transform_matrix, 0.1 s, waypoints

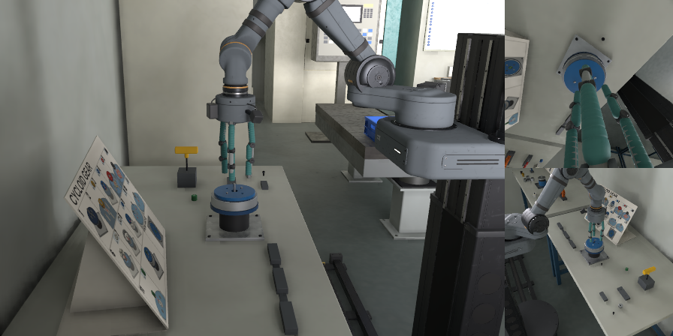R 517 -71 158, 0 0 -100, -25 -97 0, 58. Base. Camera 559 1097 532, -7 -95 -30, -100 7 2
matrix: 0.968 -0.250 -0.001 0.517 -0.250 -0.968 0.002 -0.071 -0.001 -0.001 -1.000 0.158; gripper: 0.058
base: 0.000 0.000 0.000

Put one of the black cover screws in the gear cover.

matrix: 0.995 -0.096 -0.002 0.516 -0.096 -0.995 0.001 -0.081 -0.002 -0.001 -1.000 0.164; gripper: 0.022
base: 0.000 0.001 0.000
